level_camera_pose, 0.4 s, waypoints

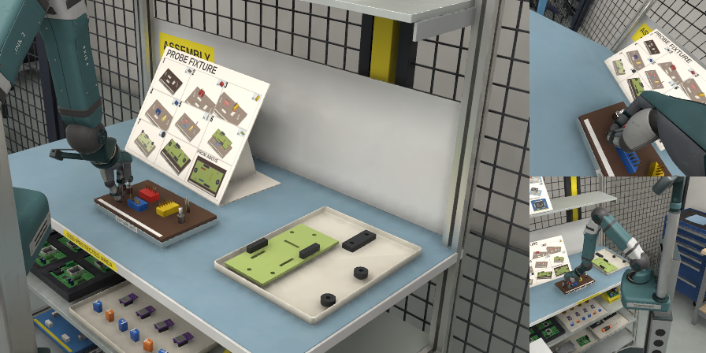R -314 713 1421, 3 100 9, 32 -10 94, 0, tips 14 37 123, 16 54 125, 7 45 63. Base. Camera 1608, 1 42 91, 100 -1 0
R422678605503600509532490594000t500500500i500500500m500500500 B500500500

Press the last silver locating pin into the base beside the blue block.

R422679605503600509532491594000t504514496i503485494
